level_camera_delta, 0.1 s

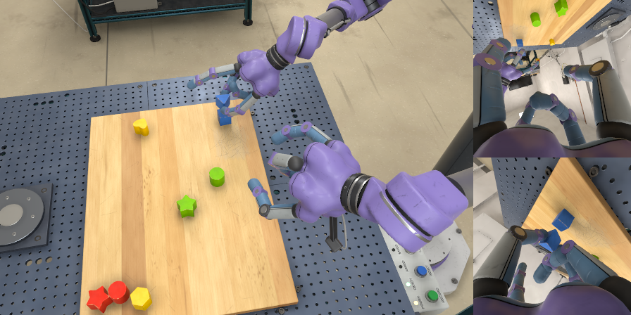R -31 794 763, -68 74 -6, 10 2 -99, 31, tips 0 -25 179, -26 0 113, 0 25 178, -109 0 179. L 55 592 420, -63 47 62, -46 42 -78, 70, tips 0 45 178, 110 0 179, 0 -44 179, 26 0 114. Camera 899, 0 81 59, 100 0 0

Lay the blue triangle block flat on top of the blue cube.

R500504500500500500485t500505498i500500501m500493497r500500500 L500500500500500500499t500500500m500500500r500500500
